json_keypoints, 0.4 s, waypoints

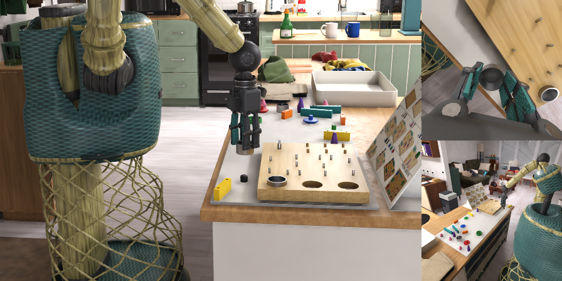R 521 -452 106, 0 0 -100, 58 -82 0, 46. Base. Camera 577 -1916 562, -10 95 -30, 100 10 -2
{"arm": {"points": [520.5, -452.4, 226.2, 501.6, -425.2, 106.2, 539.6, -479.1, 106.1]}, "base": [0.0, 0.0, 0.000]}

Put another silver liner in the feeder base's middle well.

{"arm": {"points": [637.6, -562.8, 233.0, 621.3, -539.4, 113.1, 653.8, -585.7, 113.0]}}
